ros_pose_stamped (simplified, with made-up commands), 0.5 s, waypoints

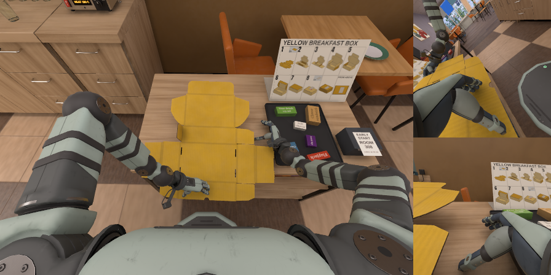R 565 -260 763, 48 64 -60, 87 -45 21, 81, tips 13 -10 103, 18 89 104, 3 90 106, -10 90 102. L 271 45 732, -14 -2 -99, -13 99 0, 81, tips 13 11 103, 18 -89 104, 3 -89 105, -10 -90 102. Base. Head 0 60. Camera 121 -2 1466, 50 0 -87, 0 -100 0
right_pose: {position: {x: 0.5653, y: -0.2598, z: 0.7630}, orientation: {x: -0.741, y: -0.502, z: -0.421, w: 0.144}}
right_gripper: {position: 0.0806}
right_thumb: {thumb_x: 0.0126, thumb_y: -0.0103, thumb_z: 0.1032}
right_index: {index_x: 0.0176, index_y: 0.0892, index_z: 0.1042}
right_middle: {middle_x: 0.0035, middle_y: 0.0898, middle_z: 0.1055}
right_ring: {ring_x: -0.0102, ring_y: 0.0901, ring_z: 0.1020}
left_pose: {position: {x: 0.2708, y: 0.0450, z: 0.7321}, orientation: {x: 0.067, y: -0.995, z: 0.004, w: 0.069}}
left_gripper: {position: 0.0806}
left_thumb: {thumb_x: 0.0126, thumb_y: 0.0105, thumb_z: 0.1032}
left_index: {index_x: 0.0177, index_y: -0.0893, index_z: 0.1041}
left_middle: {middle_x: 0.0033, middle_y: -0.0893, middle_z: 0.1052}
left_ring: {ring_x: -0.0101, ring_y: -0.0901, ring_z: 0.1021}
base: {forward: 0.0000, left: 0.0000, turn_left: 0.000}
head: {pan: 0.000, tilt: 1.046}

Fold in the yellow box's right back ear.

right_pose: {position: {x: 0.5677, y: -0.2270, z: 0.7631}, orientation: {x: -0.742, y: -0.502, z: -0.421, w: 0.144}}
right_thumb: {thumb_x: 0.0127, thumb_y: -0.0104, thumb_z: 0.1032}
right_index: {index_x: 0.0178, index_y: 0.0890, index_z: 0.1043}
right_ring: {ring_x: -0.0106, ring_y: 0.0899, ring_z: 0.1022}
left_pose: {position: {x: 0.2682, y: 0.0457, z: 0.7466}, orientation: {x: 0.065, y: -0.996, z: 0.003, w: 0.068}}
left_thumb: {thumb_x: 0.0127, thumb_y: 0.0106, thumb_z: 0.1033}
left_index: {index_x: 0.0178, index_y: -0.0890, index_z: 0.1043}
left_middle: {middle_x: 0.0033, middle_y: -0.0884, middle_z: 0.1054}
left_ring: {ring_x: -0.0106, ring_y: -0.0901, ring_z: 0.1021}
base: {forward: -0.0001, left: -0.0002, turn_left: 0.000}
